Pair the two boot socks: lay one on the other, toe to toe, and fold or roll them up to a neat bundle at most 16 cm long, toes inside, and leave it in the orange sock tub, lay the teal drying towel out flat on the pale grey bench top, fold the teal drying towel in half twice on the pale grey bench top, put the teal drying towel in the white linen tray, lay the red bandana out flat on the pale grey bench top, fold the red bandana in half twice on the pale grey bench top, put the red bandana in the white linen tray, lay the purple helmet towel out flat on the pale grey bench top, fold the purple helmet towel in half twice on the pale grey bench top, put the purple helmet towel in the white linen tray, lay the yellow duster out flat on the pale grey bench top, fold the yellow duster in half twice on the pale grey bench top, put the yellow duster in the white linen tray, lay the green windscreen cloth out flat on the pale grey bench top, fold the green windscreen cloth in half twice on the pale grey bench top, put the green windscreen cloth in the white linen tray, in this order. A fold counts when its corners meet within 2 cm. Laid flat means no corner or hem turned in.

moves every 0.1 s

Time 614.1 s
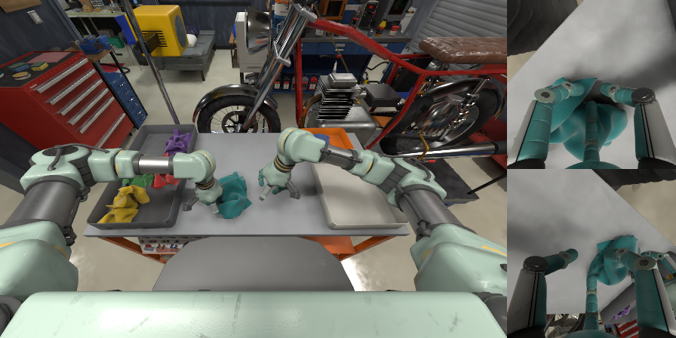C552 R510634329474597500403474500047t500468647i527516646m473516646e591589308 L460653325500600500401500513028t500524645i518489645m482490645e393576308 E500552

L502518499t500501502i503498502m496497502
L503519499t500497499i496503499m504502499
L502516499t500503502i506497503m493496503
L501512499
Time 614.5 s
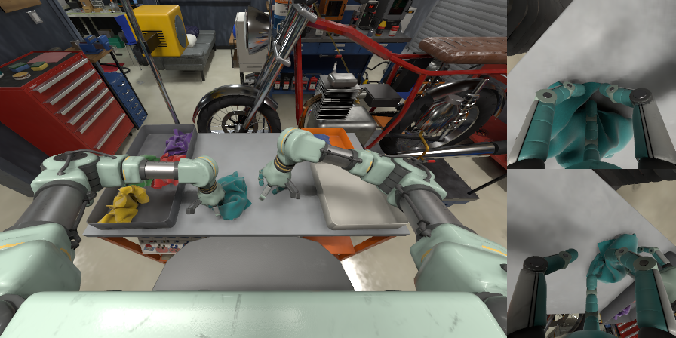C552 R510634329474597500403474500047t500468647i527516646m473516646e591589308 L460660325500600500401500513027t500523646i518490645m482490645e395581307 E500552

L501506499t500503501m494497502
Li503498501m496498501
Lm497498501
Li504497501
hold
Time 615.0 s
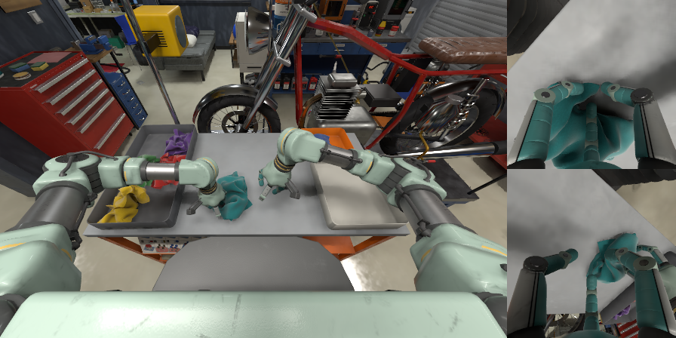C552 R510634329474597500403474500047t500468647i527516646m473516646e591589308 L460660325501600500401501513033t500525646i520489645m478487647e395582307 E500552

Lm498499500
Lt500495500i498500501m504503500
hold
Li497501501
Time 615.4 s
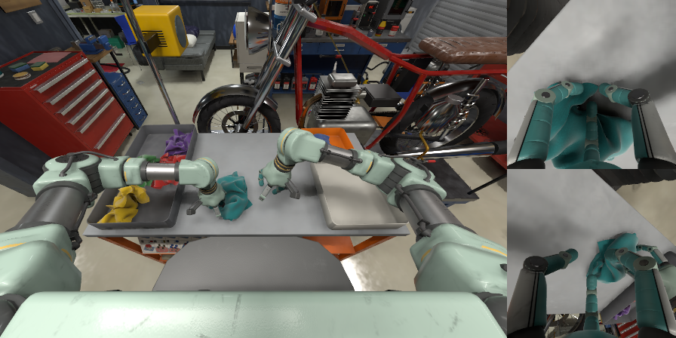C552 R510634329474597500403474500047t500468647i527516646m473516646e591589308 L460660325501600500401501513027t500521646i519489646m481490647e395582307 E500552

Lt500495500i497502501m505502500
Li497502501m505502500
Lt500495500i497502500m505502499
Lt500495500i496502500m505503500
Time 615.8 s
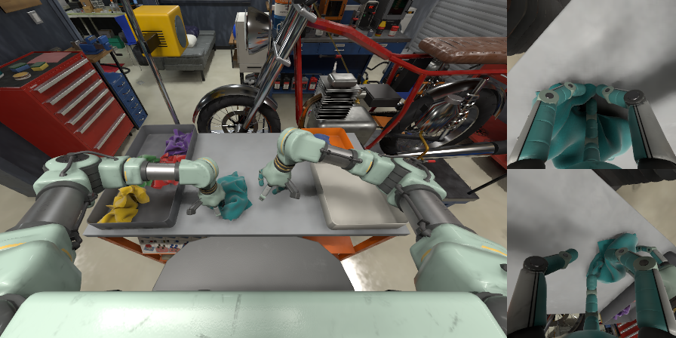C552 R510634329474597500403474500047t500468647i527516646m473516646e591589308 L461660325501600500401501513018t500516647i516491646m486492647e395582307 E500552

Lt500495500i496502500m505503500
Lt500495500
Lt500494499i498501500m506503499
Lt500494499i500499500m507504499
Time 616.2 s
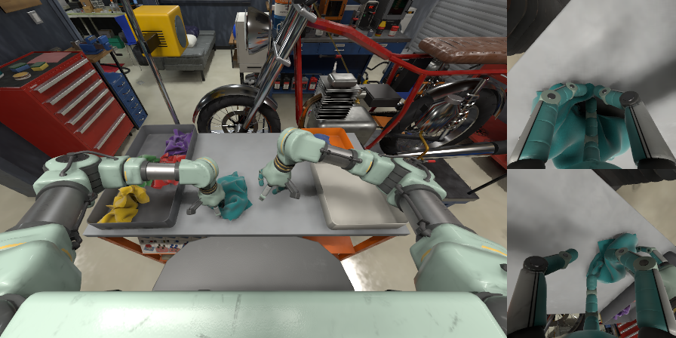C552 R510634329474597500403474500047t500468647i527516646m473516646e591589308 L461660325501600500401501513013t500512647i515492647m488492648e395582307 E500552

Lt500494499
Lt500495498i495502498m507505496
Lt500487493i484509492m517511489
Lt500480488i474514484m526516480
Lt500479487i472515481m527516478
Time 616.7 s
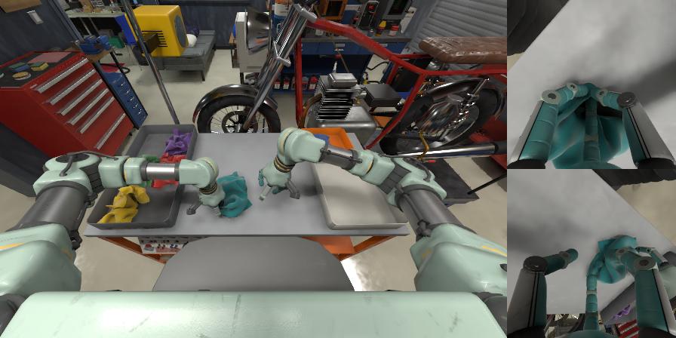C552 R510634329474597500403474500047t500468647i527516646m473516646e591589308 L460660325500600500401500513005t500507646i514493646m493495646e395582307 E500552

Li474514482m525515480
hold
Lt500482489m524514481
hold
L499500498
L498493498500499499500
L497485498500496498500
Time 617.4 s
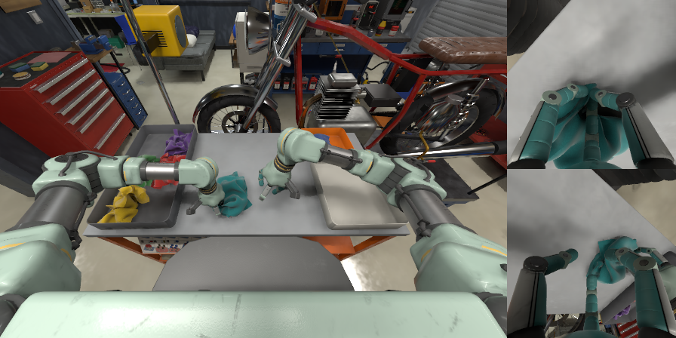C552 R510634329474597500403474500047t500468647i527516646m473516646e591589308 L460660325500600500401500513001t500505645i512493645m494498645e395581307 E500552

L495474498500493496500
L494465498500491495500
L492459499500490493500
L491457498499489493500
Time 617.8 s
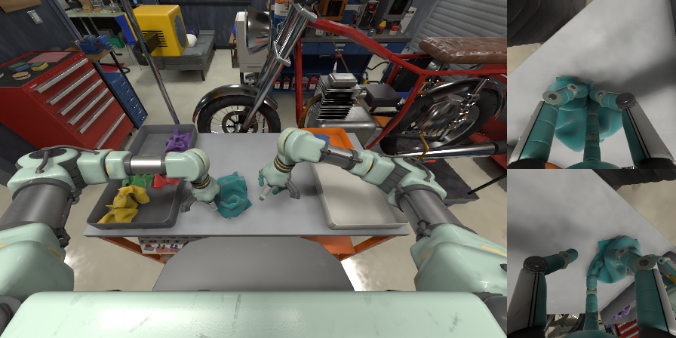C552 R510634329474597500403474500047t500468647i527516646m473516646e591589308 L458649325507600501400507503000t500505645i512493645m495499645e390576305 E500552

L489456497498487491500
L488457496498485490500
L486457496497483489500
L485459496497483489500
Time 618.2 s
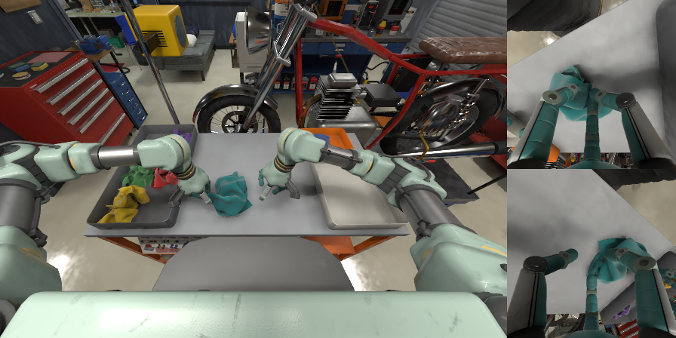C552 R510634329474597500403474500047t500468647i527516646m473516646e591589308 L454635324518598500403518486000t500505645i512493645m495499645e380568299 E500552

L486465496497486490500
L488474497498489492500
L493484498i475514483
hold
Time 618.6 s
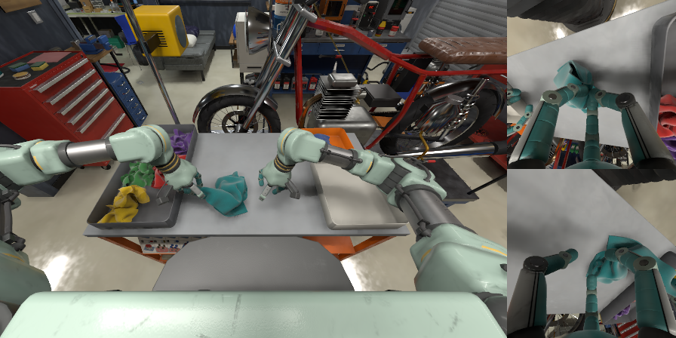C552 R510634329474597500403474500047t500468647i527516646m473516646e591589308 L451627324526597501407525474000t500505645i513493645m495499645e373563293 E500552

hold
hold
hold
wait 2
R494501496500503499500t500502500i499499500m501499500
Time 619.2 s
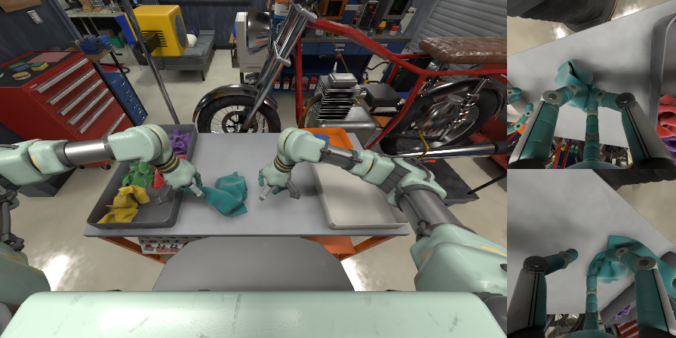C552 R510634329474597500403474500047t500468647i527516646m473516646e591589308 L451627324526597501407525474000t500505645i513493645m495499645e373563292 E500552

R486505493500506497500t500504499i496498499m504497499
R476510488499511495500t500511497i487493496m512493496
R469515485499515493500t500504499i496498499m504498499
R466520484498518492500t500498501i502501501m497502501
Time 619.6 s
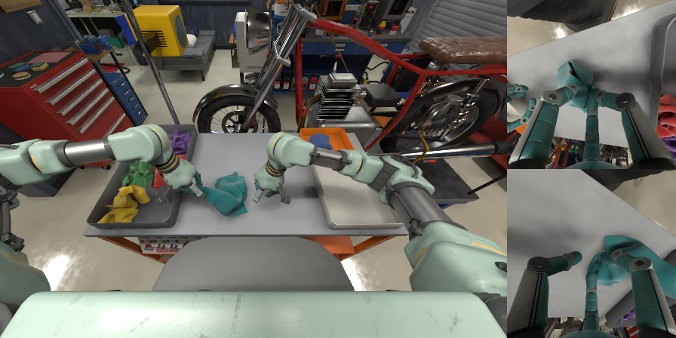C552 R504637326478598501403478510030t500476645i519511644m481511644e584589311 L451627324526597501407525474000t500505645i513493645m495499645e372563292 E500552

R466525484498519491500
R470529487498520490500
R473532489499520490500e455514505
R478535493499516492500
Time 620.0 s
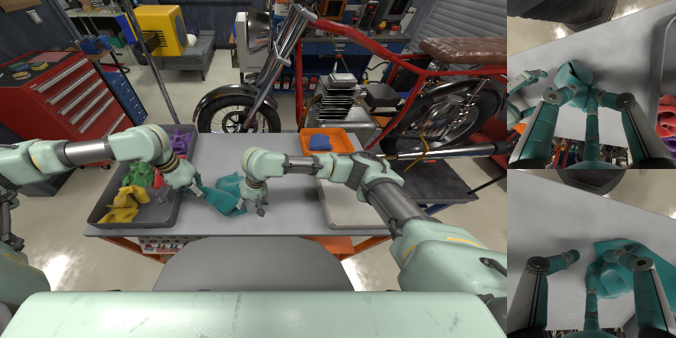C552 R495645322488599502405488528042t500471647i525514646m475515646e569591315 L451627324526597501407525474000t500505645i513493645m495499645e373563292 E500552

R483537497
R489533500499504497500
R493525501
R497515500
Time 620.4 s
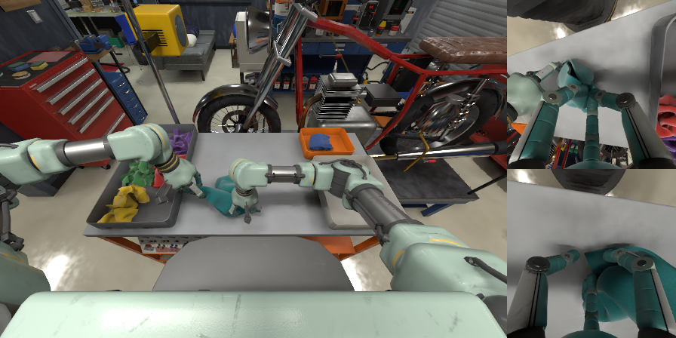C552 R489657322495600502408495539042t500471647i525514646m474515646e562597313 L451627324526597500407525474000t500505645i513493645m495499645e373562292 E500552

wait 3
R501499499
Rm501500500
hold
hold
R502499499m500499501
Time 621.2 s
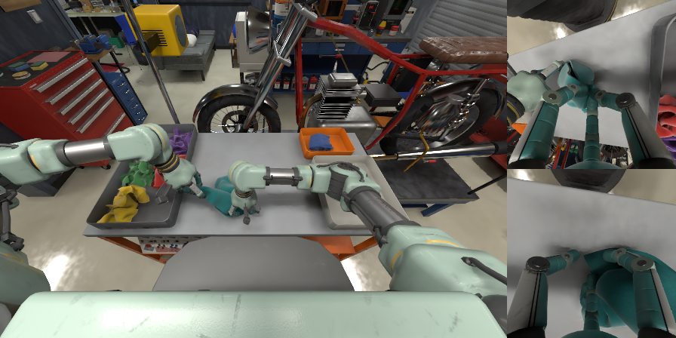C552 R489659322495600502408495539042t500471647i525514646m475515646e561599313 L451627324526597501407525474000t500505645i513493645m495499645e373562292 E500552

hold
hold
hold
Rt500505500i497498500m505497500
Ri496498501
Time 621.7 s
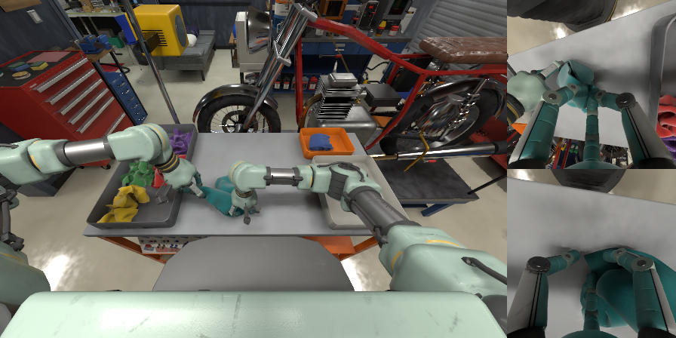C552 R489659322495600502408495539041t500472647i525514646m475514647e561599313 L451627324526597501407525474000t500505645i513493645m495499645e373562292 E500552

Rt500506499i496498500m506497499
Rt500505500i496498500m505497500
R501499499t500505500i495497500m505497500
Rt500504500i495497500m505497500
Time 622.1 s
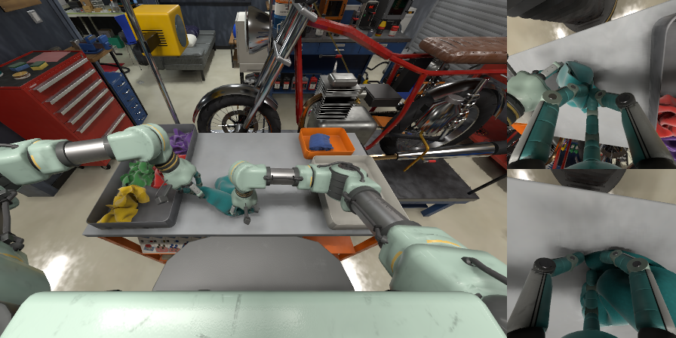C552 R489659322495600502408495539026t500480647i519511647m482510647e561599313 L451627324526597501407525474000t500505645i513493645m495499645e373562292 E500552

Rt500505500i495497500m505497500
Rt500505500i495497500m505497500
Rt500505500i495497500m505497500
Rt500505500i495497499m506497499
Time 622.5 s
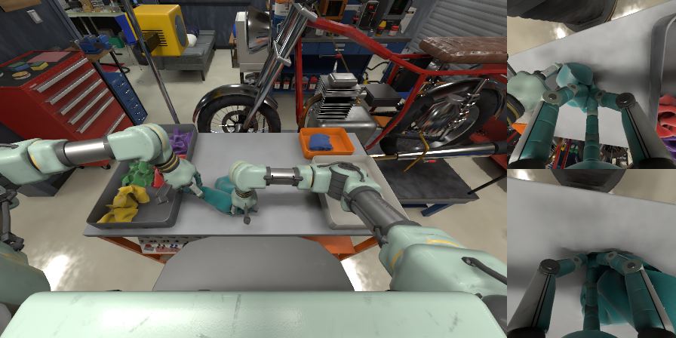C552 R489659322495600502408495539015t500485647i515508647m487508647e561599313 L451627324526597501407525474000t500505645i513493645m495499645e373562292 E500552

Rt500505500i494497499m506497499
Rt500505500m505497500
Rt500506500i495497500m505496500
Rt500507499i496497500m505495499
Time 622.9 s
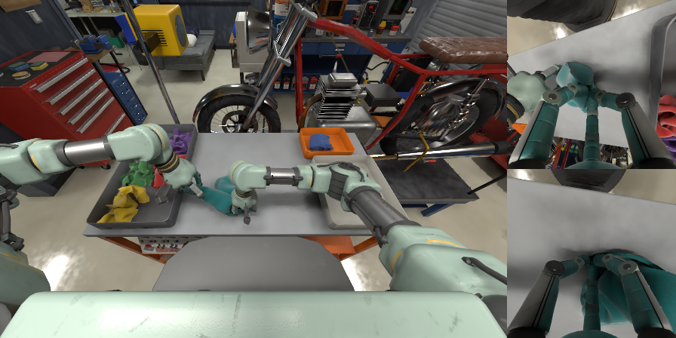C552 R489659322495600502408495539007t500488648i509506647m491507648e561598313 L451627324526597501407525474000t500505645i513493645m495499645e373562292 E500552

Rt500504499i496497500m506495499
Rt500502498i495497499m502497498
Ri495497500
Ri495497499
Ri494497499
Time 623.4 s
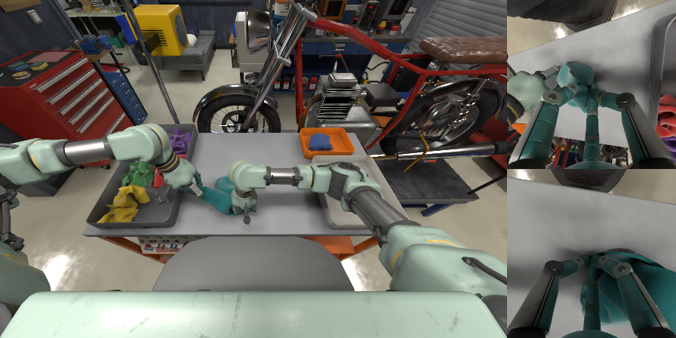C552 R489659322495600502408495539004t500487648i505503648m492507648e561598313 L451627324526597501407525474000t500505645i513493645m495499645e373562292 E500552

Rt500506497i494497496m506495496
Rt500514492i485491489m516489489
Rt500522487i476486480m525484481
R502495499500500501500t500524486i474485478m528482478
R502489499500500502500m527483478
R503480500500500503500
R504473500499500504500m524482479
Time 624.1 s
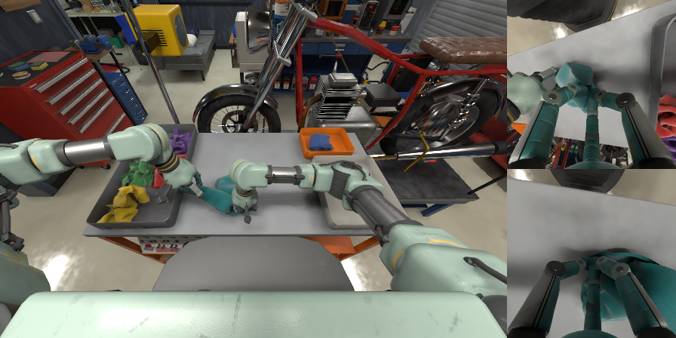C552 R489657322493600502408493539000t500493646i503500645m499505645e562597313 L451627324526597501407525474000t500505645i513493645m495499645e373562292 E500552

R504468500499500505500t500519488m520484482
R505467500499500505500
R504471499499500505500
R503477499499500504500e508492503
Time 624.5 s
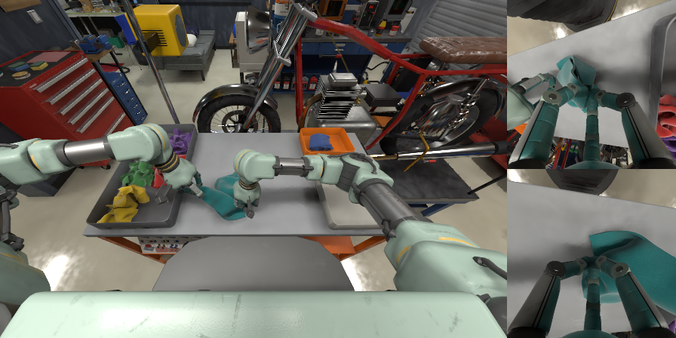C552 R490648322489599501409489539000t500493646i503500645m499505644e566591316 L451627324526597501407525474000t500505645i513493645m495499645e373562292 E500552

R502485499
hold
hold
hold
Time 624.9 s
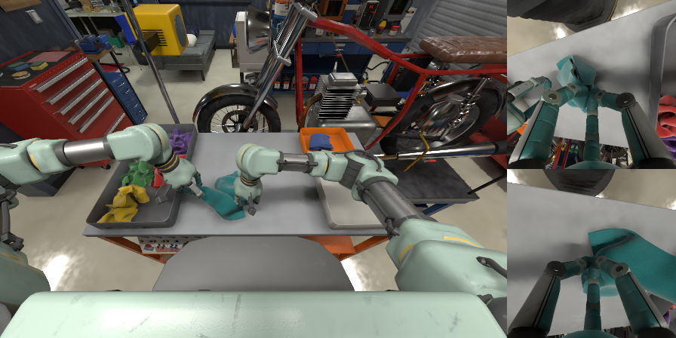C552 R490643322486599500409487539000t500493646i503500645m499505644e568590316 L451626324526597501407525474000t500505645i513493645m495499645e373562292 E500552

hold
R500502496500500499500t500516489i479490482m518486484
R499505492500501497500t500503496i494499493m503494494
R497510488500501494500t500485500i514510500m484505501
R495513487500501492500t500480501i523516502m476510502
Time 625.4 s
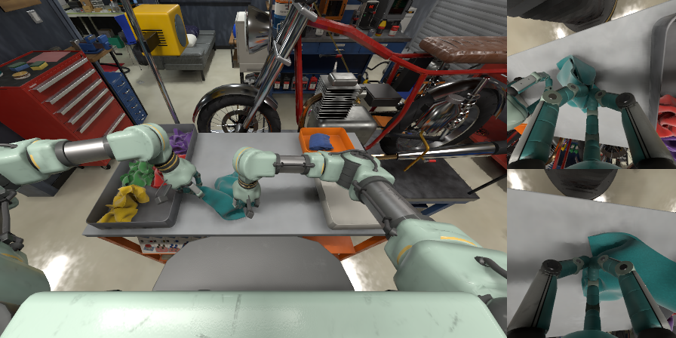C552 R490645320490599500409491540006t500486645i508503644m492506644e566590316 L451626324526597501407525474000t500505645i513493645m495499645e373562292 E500552

R494516488500501491500t500480502m478509503
R494518490500501491500i514509502
R495520492500501493500
R496521495
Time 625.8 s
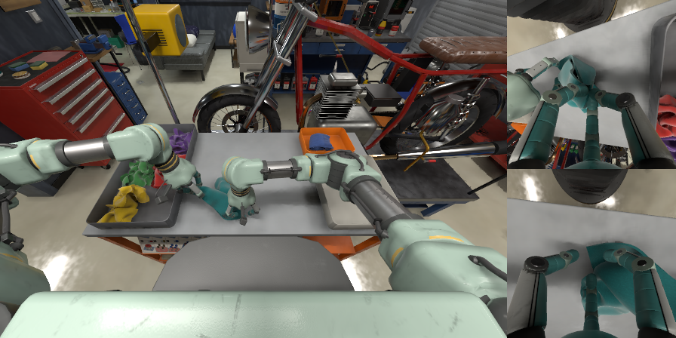C552 R488652317499600500409499541044t500470646i526515647m474515646e559591317 L451626324526597501407525474000t500505645i513493645m495499645e373562292 E500552

R497521497
R498520499
R498517500e496516491
R499513500e497514492
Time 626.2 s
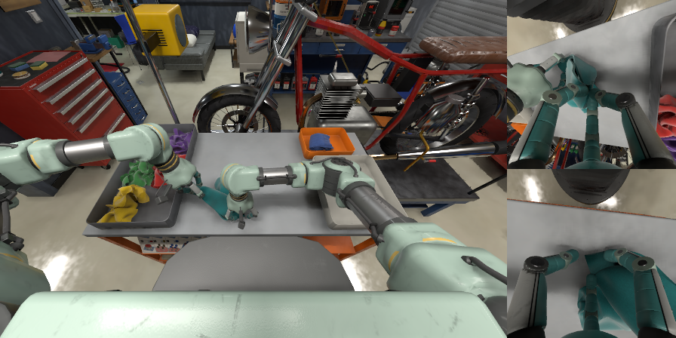C552 R487658317500600500409500541044t500470646i526515647m474515646e556595315 L451627324526597501407525474000t500505645i513493645m495499645e373562292 E500552

R499507500
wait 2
Rm499502501
Ri501501501
hold
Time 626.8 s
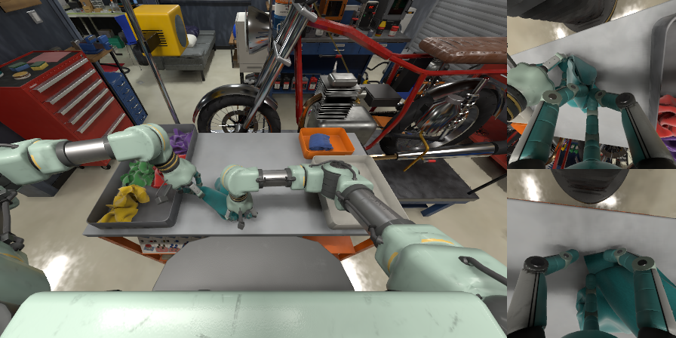C552 R486659318500600500409499541043t500470646i526514646m475514646e556598314 L451627324526597501407525474000t500505645i513493645m495499645e373562293 E500552

Rt500505500i496499501m503499501
hold
Ri496498500m504499500
Rt500505500i496498500m504498500
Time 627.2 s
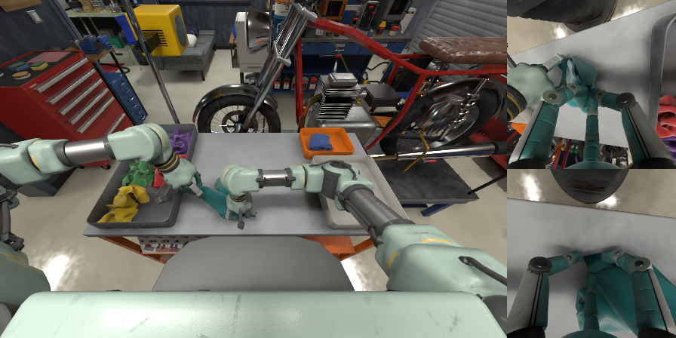C552 R486659318499600501409499541035t500474646i522513646m477513646e556598314 L451627324526597501407525474000t500505645i513493645m495499645e373562293 E500552

Ri496498500m504498500
Rt500504500i496498500m504498500
Rt500505500i496498500m504498500
Ri496498500m504498500
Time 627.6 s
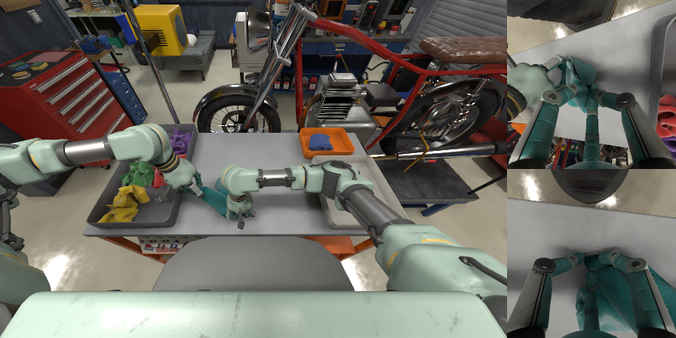C552 R486659318499600501409499541025t500480646i518510646m481511646e556598314 L451627324526597501407525474000t500505645i513493645m495499645e373562292 E500552

Rt500505500
Rt500505500i497498500m503498500
Ri497498500m503498500
Rt500505500i497498501m503498501
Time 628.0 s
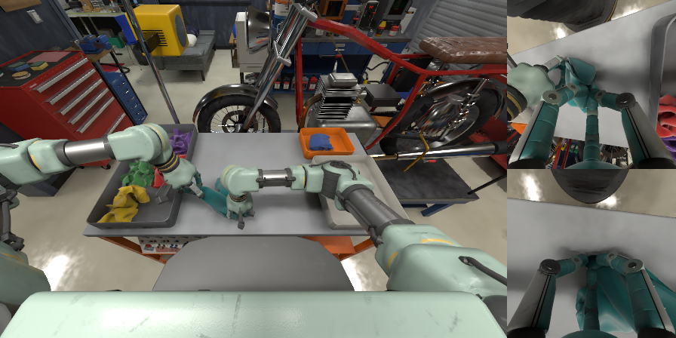C552 R486660318499600501409499541017t500485647i514508646m484509646e556598314 L451627324526597501407525474000t500505645i513493645m495499645e373562292 E500552

Rt500505500i497498501m503498501
Rt500505500i497498500m504498500
Rt500506500i495497500m504497500
Rt500507499m504497500
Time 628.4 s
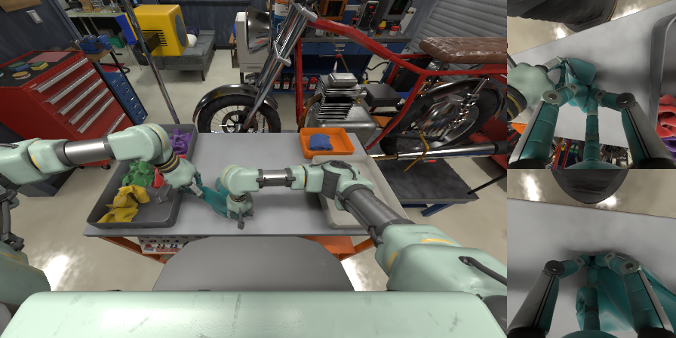C552 R486659318499600500409499541011t500488648i512508647m488508647e556598314 L451627324526597501407525474000t500505645i513493645m495499645e373562293 E500552

Rt500502499i499499500m504497500
Rm505496499
Rm505496499
Rt500507497i495497497m504496497
Rt500515492i485491491m513491491
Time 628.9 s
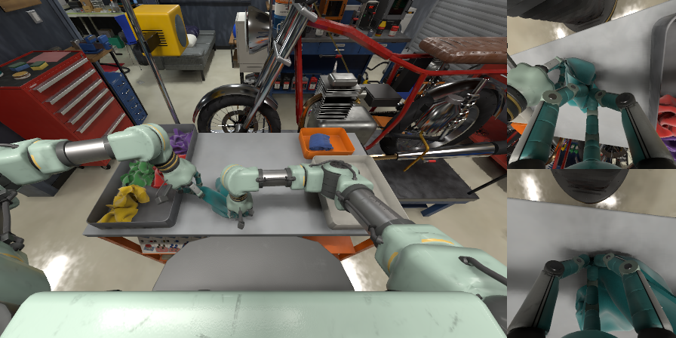C552 R486659318500600500409499541007t500488648i511506646m492507647e556597314 L451627324526597501407525474000t500505645i513493645m495499645e373562292 E500552

Rt500522488i477486484m521486484
Rt500523486i475485481m523484481
hold
Rm521484482
hold
R502494499500500502500
R503485499500500504500
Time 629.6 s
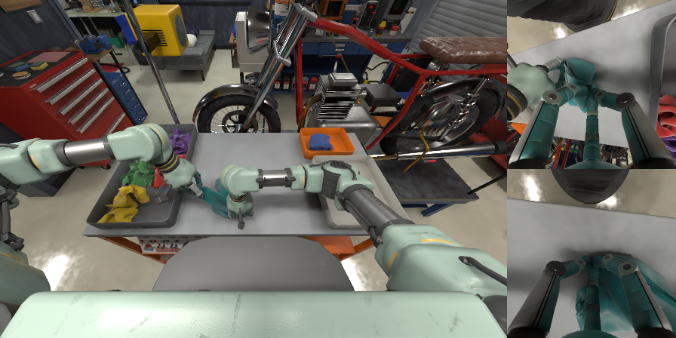C552 R486660318500600500409500541003t500491647i508506645m495507645e556598314 L451627324526597501407525474000t500505645i513493645m495499645e373562292 E500552

R504477500500500507500
R504472500500500508500
R504470500500500508500
R504470499500500508500
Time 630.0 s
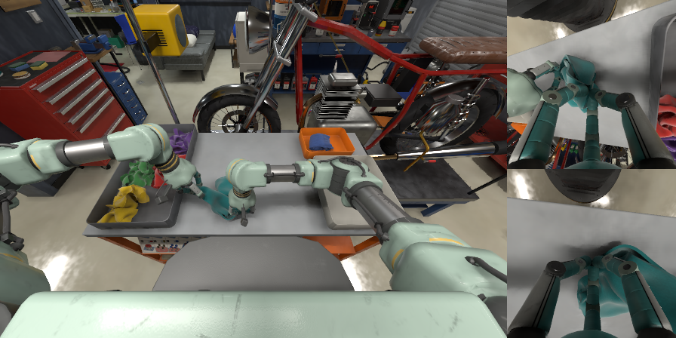C552 R487652318492600500409492541003t500491647i508506645m495507645e562594315 L451627324526597501407525474000t500505645i513493645m495499645e373562292 E500552

R503476499500500506500
R502485499
hold
R501497499500500501500
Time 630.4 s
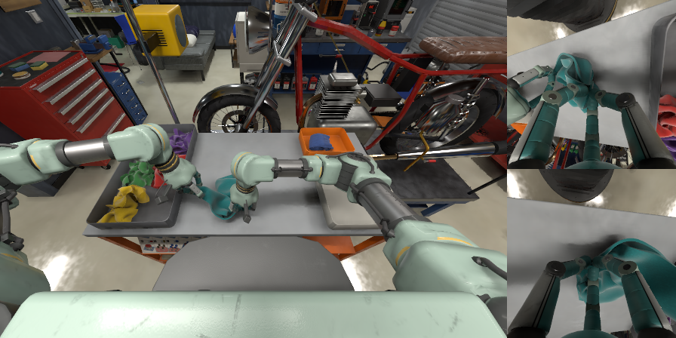C552 R487646318486599500410487541003t500491647i508506645m495507645e565592316 L451627324526597501407525474000t500505645i513493645m495499645e373562292 E500552

hold
hold
hold
R506490499499504502500 L502494499499496499500
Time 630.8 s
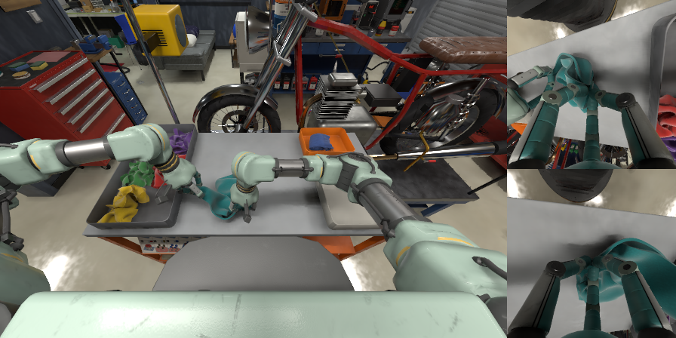C552 R487646318486599500410487541003t500491647i508506645m495507645e565592316 L451627324526597501407525474000t500505645i513493645m495499645e373562292 E500552

R511480499499507504500 L503488499498492498500
R519465500498512507500e529485501 L504480499497487496500
R524455501498515509500e537479500 L506474499496483495500
R528449502497518510500e543475498 L507469500496480494500
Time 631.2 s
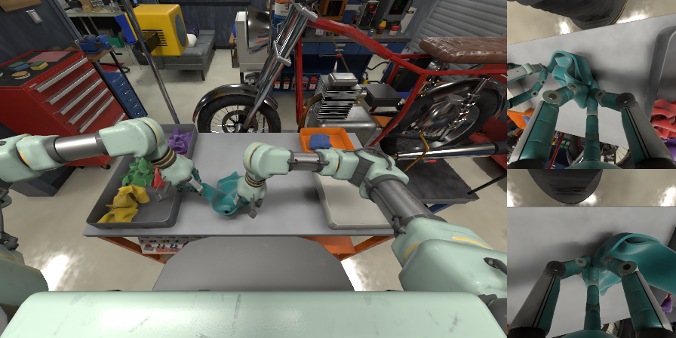C552 R492638318480598501416482551003t500491647i508506645m495507645e573588316 L452622324529596501411528463000t500505645i513493645m495499645e372560291 E500552

R529446502497518511500e544472497 L507467500495479493500
R529446503497519511500e544472495 L507465500495479493500
R528446503497519511500e542472493 L507465500495479493500
R527446504497519511500 L507462501495479493500
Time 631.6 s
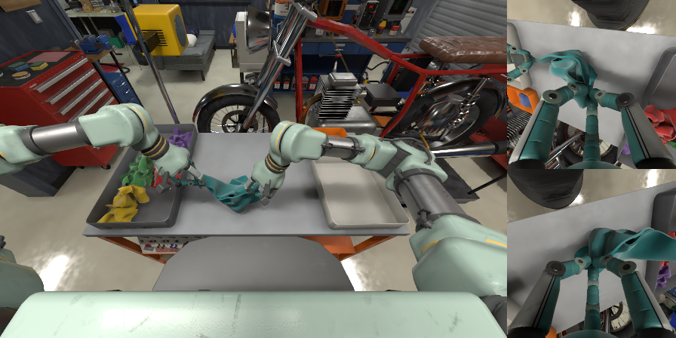C552 R501618320467594504433474570002t500491647i508506645m494507645e587578315 L454610325537593504427531439000t500505645i513494646m495499645e370555290 E500552

R526445504496518511500 L507460501495479493500
R525445504495517510500 L507459501494480493500
R524444503493515510500i477486482 L508459501492482492500
R523443504492514510500 L507457502491484492500
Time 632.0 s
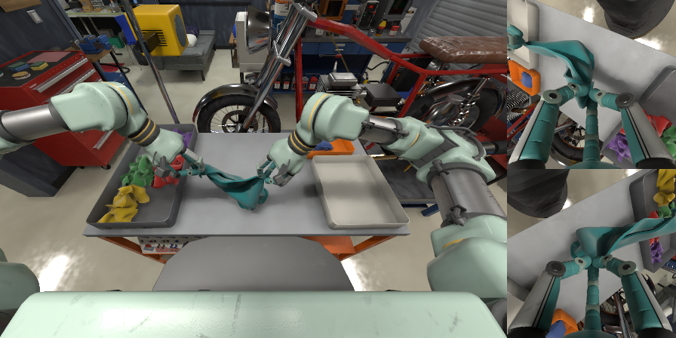C552 R509601321457590506451471582002t500491647i508505645m494507645e599567311 L456597325543590506445532422000t500504645i514494646m495498645e369549288 E500552

R522443505490513510500e527470486 L507455503489485491500
R521443506490513509500e523472487 L506453503489486491500i473513482
R520443507489512509500 L506451503488486491500
R519444506489512509500 L506450503488487491500
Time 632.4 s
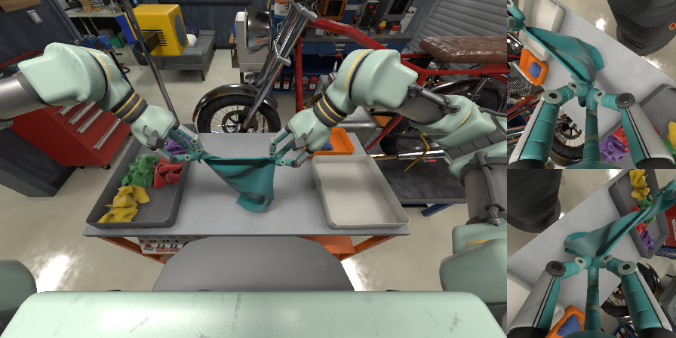C552 R514584323450586503464476590002t500491647i508505645m494506645e608557306 L458584326550586503460527412000t500504645i514495646m496498645e369542288 E500552

R518443506489512509500 L506448503488487491500
R518443507490512509500 L507447504489487490500
R517443508490511509500 L507446504489486490500
R516443509490511509500 L507445505489486491500
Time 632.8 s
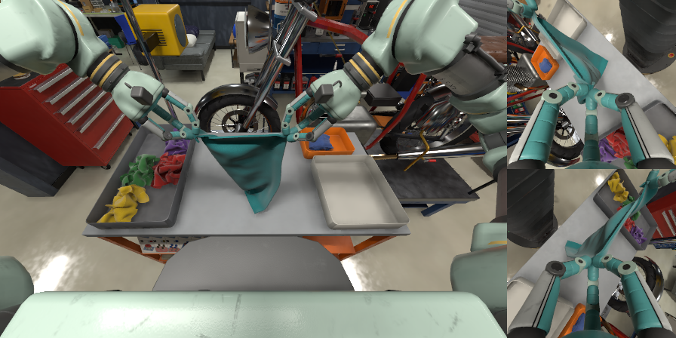C552 R520564326440580500481485597002t500491647i508505645m494506645e613548302 L460565328560580500478517404000t500504644i514495646m496498645e370536287 E500552

R515443510489512509500 L507444506488486491500
R514444510490512509500 L507443506488487491500
R513446510490512509500 L506444506489487491500
R511454508492509508500 L505452504491489492500
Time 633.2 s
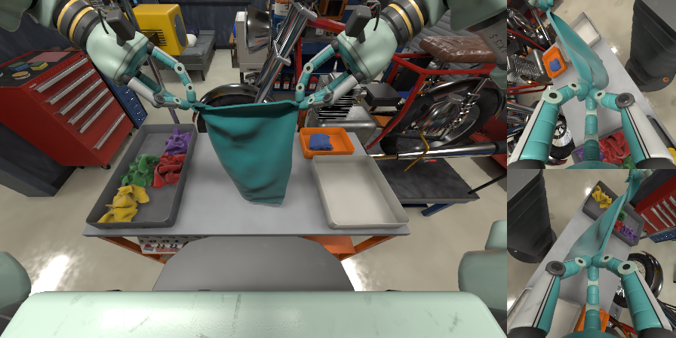C552 R524546330432574500495496600002t500491647i508505645m495506645e615539299 L462547330567574500494505400000t500504644i514495646m496497645e372529288 E500552

R508463505494507506500e498488500 L504462503493491494500
R505477502 L502477501
R502488501498502502500
L500496499
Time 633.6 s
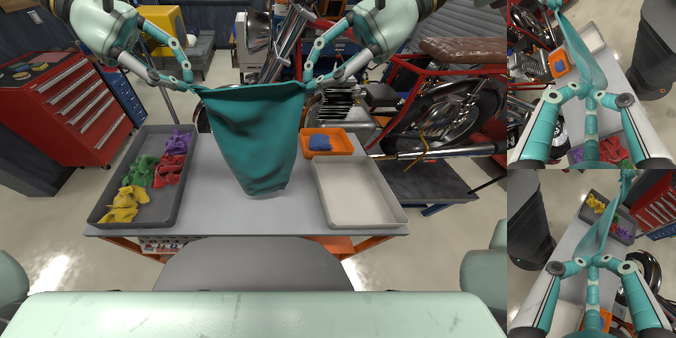C552 R526539331429571500499499600002t500491647i508505645m495506645e615537298 L463540331570571500500500400000t500504644i514495646m496497645e373525288 E500552

R500499499
hold
hold
hold
